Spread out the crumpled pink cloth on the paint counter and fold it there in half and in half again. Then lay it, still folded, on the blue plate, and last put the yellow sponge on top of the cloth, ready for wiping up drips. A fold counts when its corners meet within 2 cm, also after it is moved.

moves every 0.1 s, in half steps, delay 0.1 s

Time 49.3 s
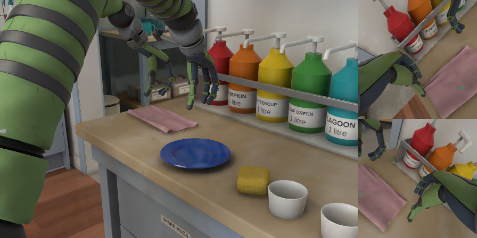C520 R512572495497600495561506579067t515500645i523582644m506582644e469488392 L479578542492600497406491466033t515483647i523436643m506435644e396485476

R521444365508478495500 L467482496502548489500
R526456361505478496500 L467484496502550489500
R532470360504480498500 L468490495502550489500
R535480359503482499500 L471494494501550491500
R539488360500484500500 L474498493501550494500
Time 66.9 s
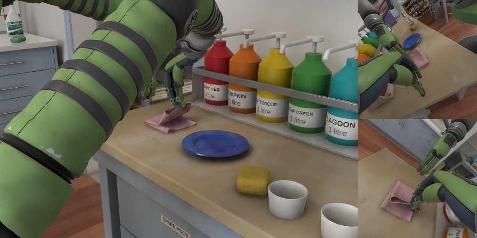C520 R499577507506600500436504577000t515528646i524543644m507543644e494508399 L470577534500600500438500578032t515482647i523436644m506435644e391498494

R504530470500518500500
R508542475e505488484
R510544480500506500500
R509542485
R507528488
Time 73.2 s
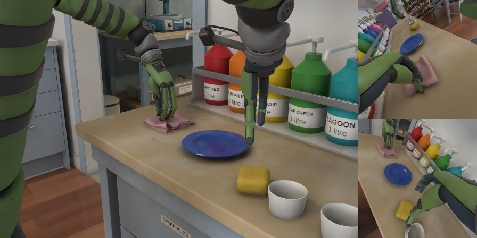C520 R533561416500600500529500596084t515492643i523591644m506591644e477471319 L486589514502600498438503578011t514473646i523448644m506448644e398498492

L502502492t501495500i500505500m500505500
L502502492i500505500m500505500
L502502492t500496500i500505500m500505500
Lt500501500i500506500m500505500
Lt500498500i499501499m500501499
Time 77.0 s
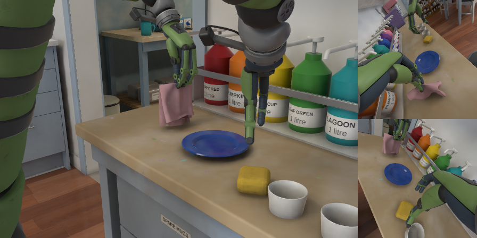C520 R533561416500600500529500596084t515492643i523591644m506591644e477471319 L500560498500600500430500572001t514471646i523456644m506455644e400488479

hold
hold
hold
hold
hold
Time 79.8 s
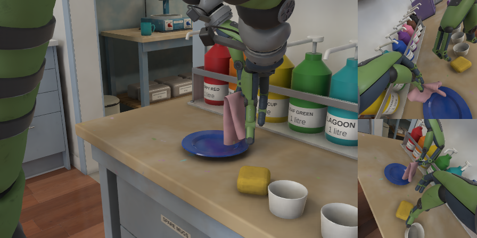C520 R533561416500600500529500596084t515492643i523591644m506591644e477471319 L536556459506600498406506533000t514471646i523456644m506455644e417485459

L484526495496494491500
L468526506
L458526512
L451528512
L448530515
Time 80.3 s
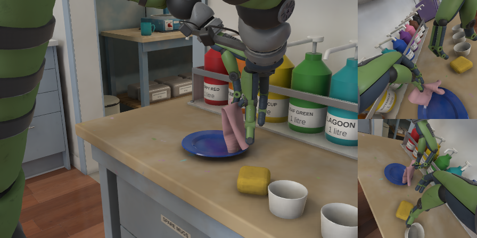C520 R533561416500600500529500596084t515492643i523591644m506591644e477471319 L533562459511599497405512530000t514471646i523456644m506455644e413483460

L446536516
L446542516501500503500
L448546515
L451548515501500505500
L456550515503500507500
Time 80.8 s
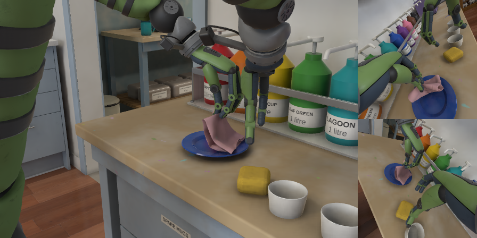C520 R533561416500600500529500596084t515492643i523591644m506591644e477471319 L522570462510599497405511530000t514471646i523456644m506455644e406482464

L460552511502502508500
L466550510502502508500
L471548508502500508500
L478542505503500507500
L482536503503500507500e512502496
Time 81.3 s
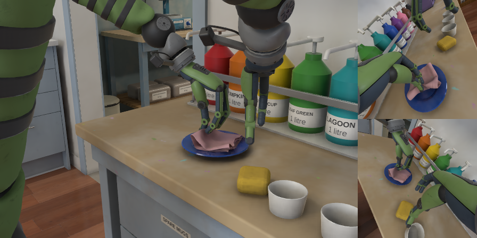C520 R533561416500600500529500596084t515492643i523591644m506591644e477471319 L515580464505600498405506530000t514471646i523456644m506455644e405483467

hold
L493512500
hold
hold
hold
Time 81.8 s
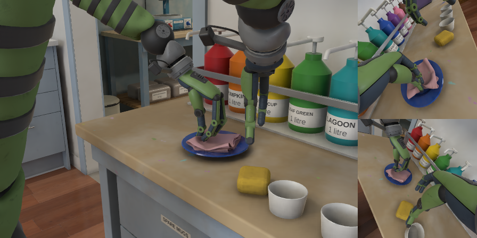C520 R533561416500600500529500596084t515492643i523591644m506591644e477471319 L514584465503600499405503530000t514471646i523456644m506455644e406483466

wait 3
L497498501
hold
hold
R498514499 L496498500t501497500i500500499m500500499
R501530498500498500500 L495498501t501502500i500493500m500493500
R501548498 L493496500t501508500i500485500m500485500
R503556499 L492496502t500510500i500484500m500484500
R503560499500498500500
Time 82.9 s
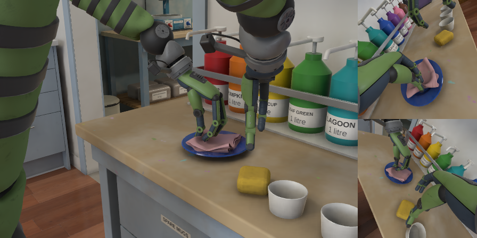C520 R534565416500600500528500596084t515492643i523591644m506591644e478471320 L513584465503600499405503530010t515473646i523448644m506448644e406483466

R503562499500496500500 L492496502
R501564498 L492494502
R503562499 Lt500501500
R503558499501498498500 L493494500
R501554498 L493494500
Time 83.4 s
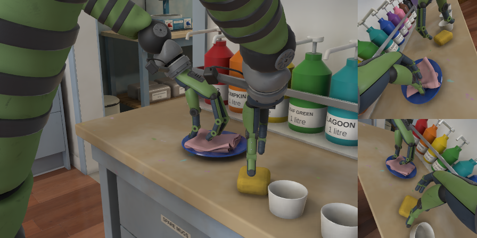C520 R535578416499600500527500596084t515492643i523591644m506591644e483473325 L512584465503600499405503530027t515480647i523438643m507437643e404482467

R501542498500498500500 L489478503
R498532499t500503501i500498500m500497500 L484462504
R498518499t499508502i500492500m500492500 L475444510
Rt499512502i500488500m500488500 L463434518500498500500
Rt500511502i500488500m500488500 L445436537500496500500
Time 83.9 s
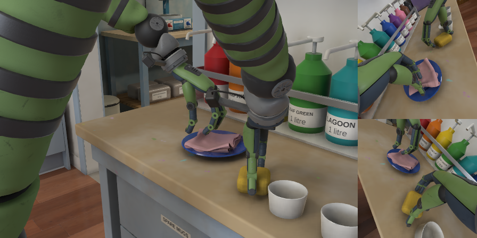C520 R535586416499600500526500597078t515495644i523588644m506587644e488474328 L510579466503600499405503530028t515481647i523438643m507437643e401480466

Rt500511502i500488500m500488500 L426444556501492503500
Rt500512501i500487499m500487499 L409454571501490503500
Rt500499499i500487499m500487499 L402458580501488503500
Rt500502500i499497499m500498499 L397460584501488503500
Rt500506501i499496499m500498499 L395460583501488503500
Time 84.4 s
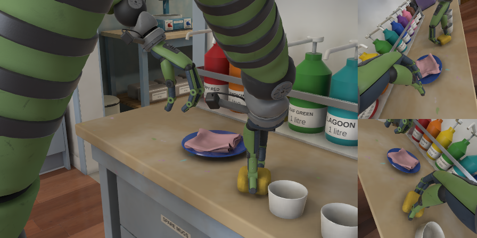C520 R535587416499600500526500597050t515506646i524571644m506571644e488474328 L496568477502600500403502525028t515481647i523438643m507437643e386475465

L402462580501488503500
L408466573501490503500
L427474558501492503500
L445480544
L467488527
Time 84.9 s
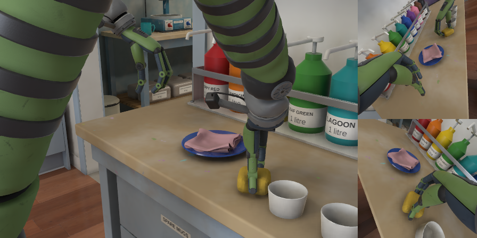C520 R535587416499600500526500597050t515507646i523570644m507572644e488474328 L477561492501600500402501518028t515481647i523438643m507437643e371473463

L483492513499498502500
hold
hold
hold
hold
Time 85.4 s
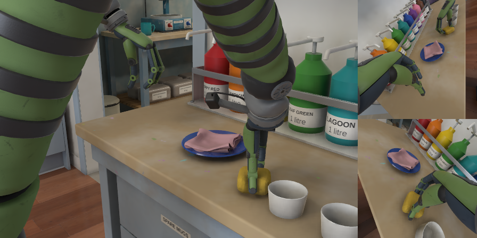C520 R535587416499600500526500597049t515507646i523570644m507572644e488474328 L473560496500600500401500516028t515481647i523438643m507437643e369473462

hold
L503504507499504497500
L508512514497510493500
L516522528494516487500
L521530539492522483500
L525536551489528477500
L530540558488532474500
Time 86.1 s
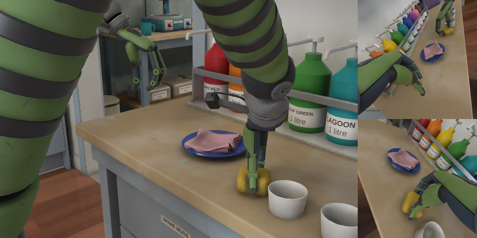C520 R535587416499600500526500597049t515507646i523570644m507572644e488474328 L475563499505600497403505523028t515481647i523438643m507437643e372475466

L532542562486534473500
L532544562486534473500e555562586
L532546562486534473500
L531546564486534473500
L533546565487534471500
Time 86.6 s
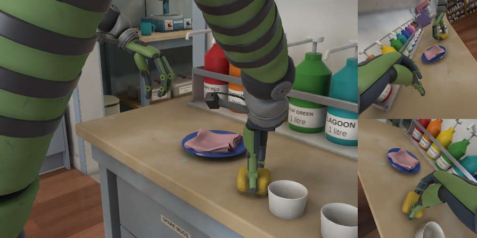C520 R535587416499600500526500597049t515507646i523570644m507572644e488474328 L483571511520597485413525543028t515481647i523438643m507437643e381485482

L534546563488534474500
L531542557490532475500
L526538549490528478500
L519530538492520483500
L514522527494514487500
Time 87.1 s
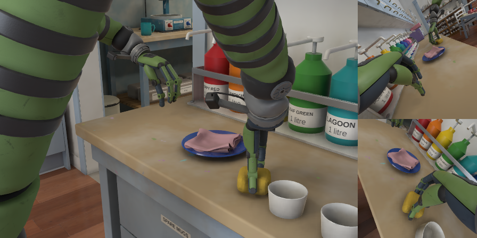C520 R535587416499600500526500597049t515507646i523570644m507572644e488474328 L490580522531590471431543558028t515481647i523438643m507437643e392504499

hold
hold
hold
hold
hold
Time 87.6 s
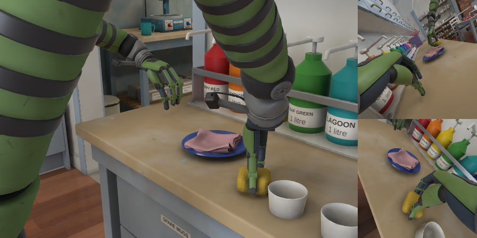C520 R535587416499600500526500597049t515507646i523570644m507572644e488474328 L492582525535588467437548561028t515481647i523438643m507437643e395511503

L506492483504502505500t500495500i500504500m500505500
L511486462508502510500
L522476434517502515500t500495500i500504500m500505500
L528468409521502520500t500495500i500505500m500504500
L536464388525502525500t500497500i499502500m500501500
L540460377528502527500i500501500m500502500
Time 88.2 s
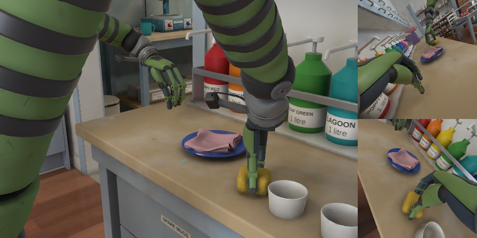C520 R535587416499600500526500597049t515507646i523570644m507572644e488474328 L495580518528592472435539565016t515475647i523443644m506444644e396505498

L542460371529502529500t500498500i500501500
L543460369532504529500t500496500i500503499
L544466367532504529500t500499500i500501500
L545474368530502528500t500501500e550454406
L550488369525502525500
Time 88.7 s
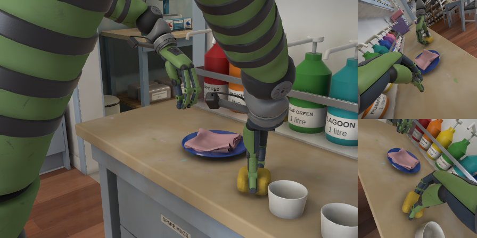C520 R535587416499600500526500597049t515507646i523570644m507572644e488474328 L502574494509599491431513571010t515471647i523446643m506445644e402490481

L551502371519500519500
L551516379515500514500
L549524389514500511500
L540534412
L528540435509500505500
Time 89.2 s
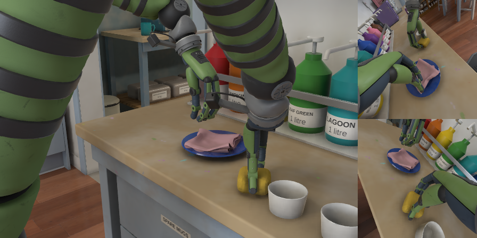C520 R535587416499600500526500597049t515507646i523570644m507572644e488474328 L511574470495600505431493572011t515472647i523446643m506446644e412486467

L515544464
L506540483502500501500
L501528494
hold
hold
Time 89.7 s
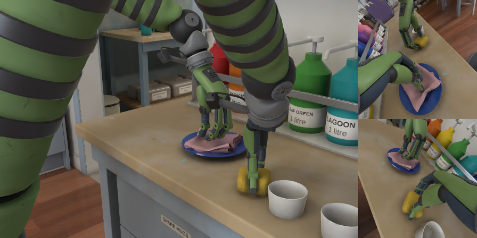C520 R535587416499600500526500597049t515507646i523570644m507572644e488474328 L515582462492599508431489572011t515472647i523446643m506446644e418488463

hold
hold
L498500499
L498504499
L498506499
L497510501
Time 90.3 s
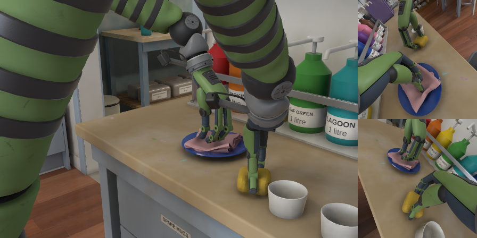C520 R535587416499600500526500597049t515507646i523570644m507572644e488474328 L515583462493599508431489572011t515472647i523446643m506446644e418488464

L497510501
L497510501
L498510499
L498510499
L498512499
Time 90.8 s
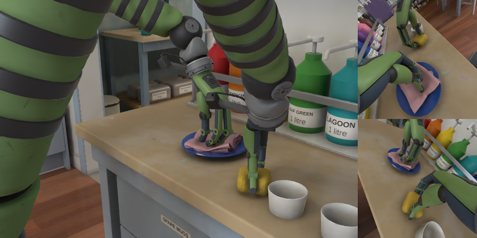C520 R535587416499600500526500597049t515507646i523570644m507572644e488474328 L515585462493599508431489572011t515472647i523446643m506446644e419489464

L498512499
L497498501
Li500499501
hold
Lt500499500i500499501
hold
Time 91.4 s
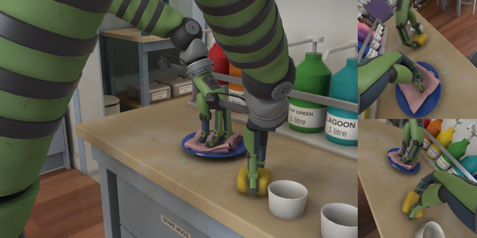C520 R535587416499600500526500597049t515507646i523570644m507572644e488474328 L515586462493599508431489572012t515473646i523446644m506446643e419489464

hold
L511498502i500498500
L523498505500502500500
L535500508
L541500506
L541500506
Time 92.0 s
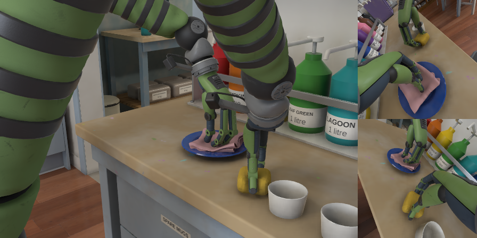C520 R535587416499600500526500597049t515507646i523570644m507572644e488474328 L519586463492599508432489572012t515472646i523445644m506446643e422491464

L542498504500500500500
L539498505t501500499i501500500
L533496504
L521496504i501500501
Li500500501
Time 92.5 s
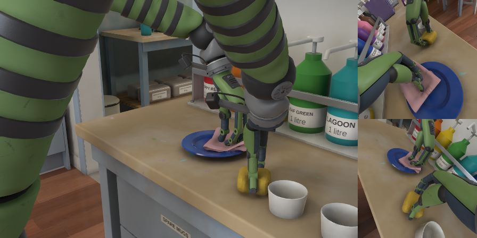C520 R535587416499600500526500597049t515507646i523570644m507572644e488474328 L527586464492599508432489572009t516470646i524445644m506446643e428496464

Lt499503500i499501500
hold
L498498499
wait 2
L489500498
L479500496
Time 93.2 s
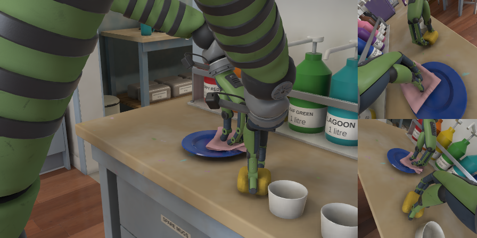C520 R535587416499600500526500597049t515507646i523570644m507572644e488474328 L528586464492599508432489573011t515472646i523446644m506446643e429497464

L470502496
L465500495
L461500495
L459500494
L458500493i500499500
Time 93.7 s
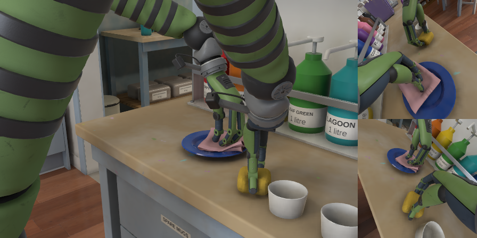C520 R535587416499600500526500597049t515507646i523570644m507572644e488474328 L522586463493599508432489573011t515472646i523446644m506446643e425494464

L456500494
L458500496
L461498495i501499500
L473500495t500501500
L483496497
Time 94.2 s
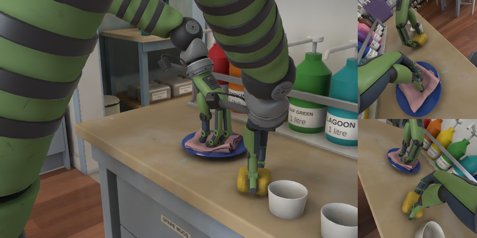C520 R535587416499600500526500597049t515507646i523570644m507572644e488474328 L515586462493599508432489572011t515472646i523445644m506446643e419489465

L493482500t500502500
L496464500
L496444502t500501500
L495434509t500499500i499501500
L489440533494500494500
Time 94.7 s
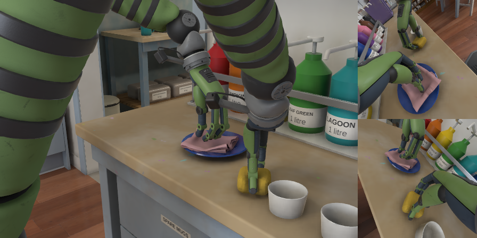C520 R535587416499600500526500597049t515507646i523570644m507572644e488474328 L513580462493599508432489573013t515473646i524445644m506446643e416487464

L480456560487498487500
L469472593478498479500e451508561
L461484617472498473500
L456494630468498471500
L454500636469498470500
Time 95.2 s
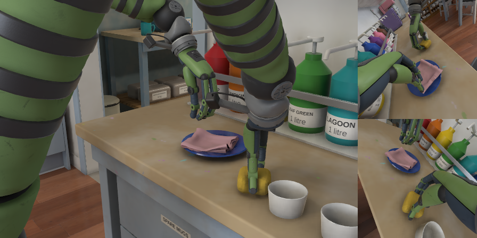C520 R535587416499600500526500597049t515507646i523570644m507572644e488474328 L509573476503600496431505572011t515472646i523446644m506446643e408487472

L451508637471498471500
L452516635473498472500
L452526632473498474500
R498498499 L453534631477498476500
L455540620479498478500
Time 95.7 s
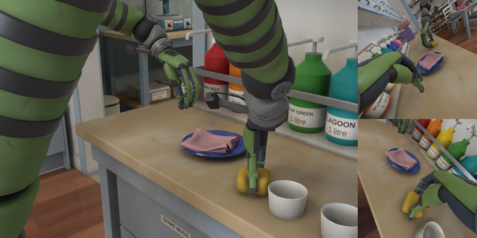C520 R535587416499600500526500597049t515507646i523570644m507572644e488474328 L502576502522595477434532568011t515472646i523446644m506446643e399496489

L459538609481498481500
L467530585484498483500
L476522563488498488500e498548534
L485512536
hold
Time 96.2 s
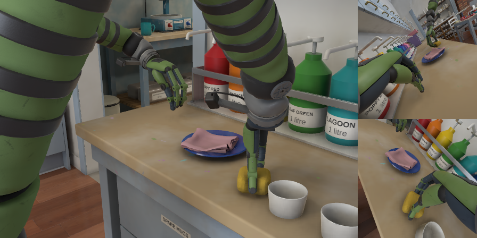C520 R535586416499600500526500597049t515507646i523570644m507572644e488474328 L495582520533588467438547562011t515472646i523446644m506446643e396510502

hold
L497500501
hold
hold
R498480499
R498460499
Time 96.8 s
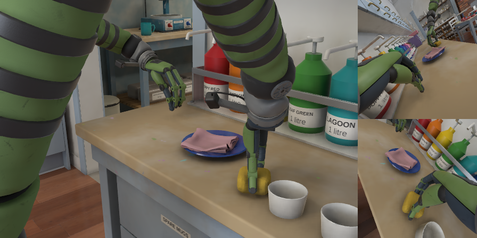C520 R535586416499600500526500597049t515507646i523570644m507572644e488474328 L495583522534588466438548562011t515472646i523446644m506446643e396511503

R499438506500498500500
R497430517500494500500
R493440538500482500500
R488454558500470500500
R485468578500458500500
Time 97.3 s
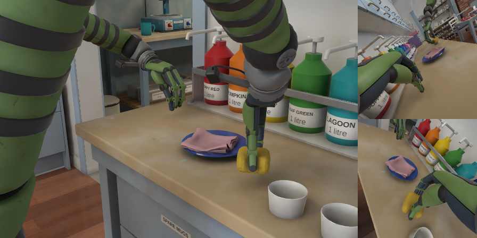C520 R534576420500600500520500598049t515507646i523570644m507572644e484473326 L495583522534588466438548562011t515472646i523446644m506446643e396511503

R483474588500454500500
R483480588500454500500
R483482581502458501500
R486486564502466501500
R491490546502476501500
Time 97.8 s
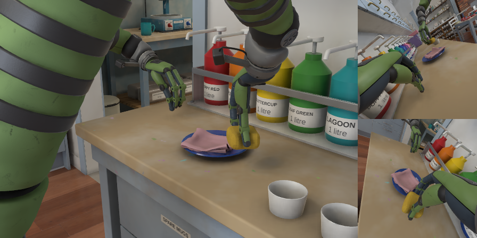C520 R531571436499600499491501600049t515507646i523570644m507572644e491476337 L495583522534588466438548562011t515472646i523446644m506446643e396511503

R493494526
hold
R498496503
hold
hold
hold
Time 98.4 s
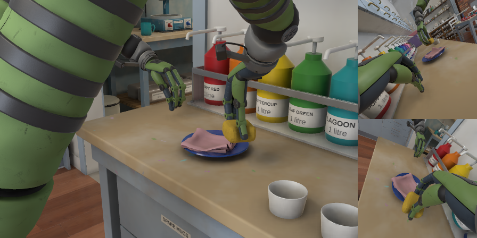C520 R531570441499600500483500599049t515507646i523570644m507572644e494478341 L495583522534588466438548562011t515472646i523446644m506446643e396511503

R496500507501504498500
R490500517501512498500
R481500531500522500500
R476502544500530500500
R469502554500538500500
R467504562500544500500
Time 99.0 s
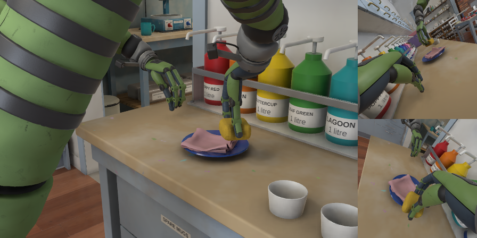C520 R529571445499600500492500600049t515507646i523570644m507572644e492477344 L495583522534588466438548562011t515472646i523446644m506446643e396511503

R463504564500546500500
R465504565501546498500
R468504556501542498500
R475510545501534498500
R482522529501524498500
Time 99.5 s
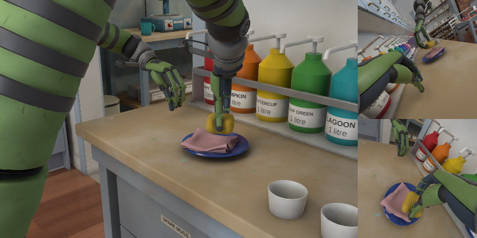C520 R522572458499600499522501597049t515507646i523570644m507572644e484475355 L495583522534588466438548562011t515472646i523446644m506446643e396511503

R489536519
R495542509
R498542503
R498528499
hold
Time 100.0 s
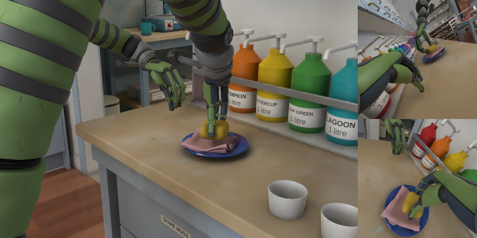C520 R520578463500600500532500595049t515507646i523570644m507572644e480476362 L495583522534588466438548562011t515472646i523446644m506446643e396511503

hold
R499500497
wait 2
R499500497
R499504497
R499508497
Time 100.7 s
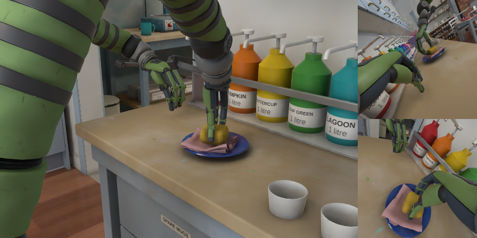C520 R520581463500600500532500595049t515507646i523570644m507572644e480476363 L495583522534588466438548562011t515472646i523446644m506446643e396511503

R498512499
R498512499
R499512497
R499510497
R499512497
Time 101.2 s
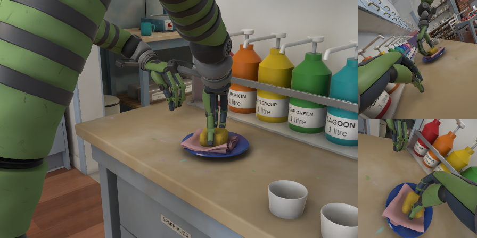C520 R520583463500600500532500595049t515507646i523570644m507572644e481477364 L495583522534588466438548562011t515472646i523446644m506446643e396511503

hold
R499508497
R499496497
hold
hold
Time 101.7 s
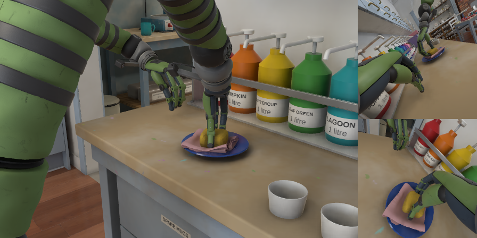C520 R520584463500600500532500595049t515507646i523570644m507572644e481477364 L495583522534588466438548562011t515472646i523446644m506446643e396511503

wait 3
Ri500498499
Rt500501501i500502500m500501500
Rt500496500i500508500m500507500
Rt500494499i500510500m500509500
Rt501495499i500508500m499507499
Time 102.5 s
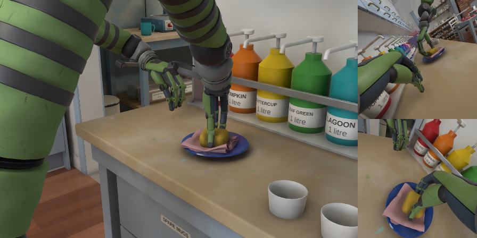C520 R520584462500600500532500595056t514504646i523574644m507575644e481477364 L495583522534588466438548562011t515472646i523446644m506446643e396511503

Ri500505500m499505499
Ri500501500m500502500
Rm501500500
Rt500501500i500499500
Rt500505501i500497500m500498500
hold
Rt500505501i500497500
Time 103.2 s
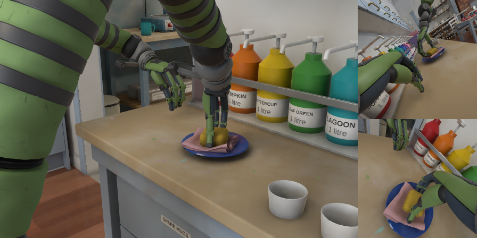C520 R520584462500600500532500595066t515500645i523581644m507582644e481477364 L495583522534588466438548562011t515472646i523446644m506446643e396511503

Rm500498500
Rt500502501
R500494500
R498474499t500501500
R500452496
R502430489
R507420474t500501500
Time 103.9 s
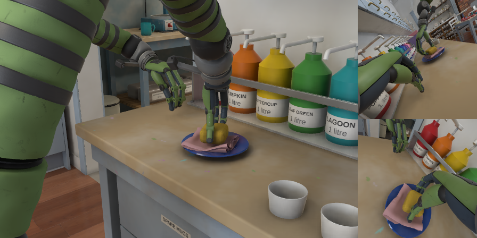C520 R520579463500600500532500595064t515502645i523580644m506581644e480476363 L495583522534588466438548562011t515472646i523446644m506446643e396511503

R515422446500504500500i500499500
R522426415500506500500
R531432388500508500500
R535434374500508500500
R535436369500508500500
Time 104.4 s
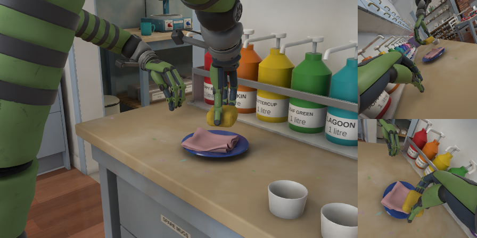C520 R524565449500600500535500594064t515501645i523580644m506581644e477471349 L495583522534588466438548562011t515472646i523446644m506446643e396511503

R535436369500508500500
R532440374500508500500
R531446385500508500500
R523458409
R517470433497504501500
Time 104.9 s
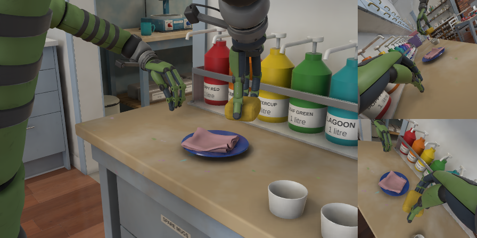C520 R530553425500600501540499592064t515501645i523580644m506581644e475470324 L495583522534588466438548562011t515472646i523446644m506446643e396511503

R510482461
hold
hold
hold
hold
hold
